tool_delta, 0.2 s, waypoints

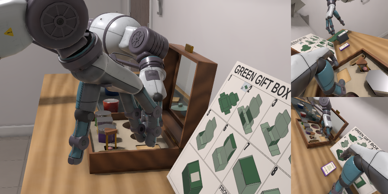R -52 259 672, 0 100 0, 74 0 67, 119, tips 21 -14 152, 30 130 154, 6 130 155. L 12 358 995, 1 99 -16, -17 16 97, 36, tips 24 -19 141, 23 -95 142, 9 -56 80. Base. Camera 423, 0 26 97, 100 -1 0

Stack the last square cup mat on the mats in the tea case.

R500500500t500500500i500500500m500500500 L503511465500500497499t500499500i500499500m500500507
